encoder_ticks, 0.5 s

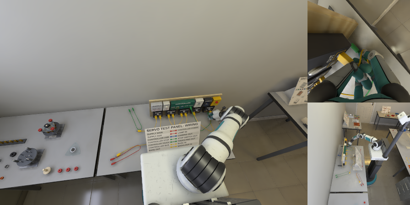R joints 55 97 43 -133 -42 -77, 543 -470 820, 47 19 -86, -87 27 -41, 20, tips 0 32 92, 12 -4 147, -4 -9 127, -7 10 147, 18 5 105. Torso joints 937. Base. Camera 8 174 1875, 59 -9 -80, -14 -99 0
2669,3152,2539,531,1567,1167,20,0,32,92,12,-4,147,-4,-9,127,-7,10,147,18,5,105,937,0,0,2048

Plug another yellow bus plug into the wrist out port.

2647,3192,2463,471,1537,1247,19,0,19,110,11,-4,147,-13,-18,112,-7,10,147,21,7,91,937,0,0,2047
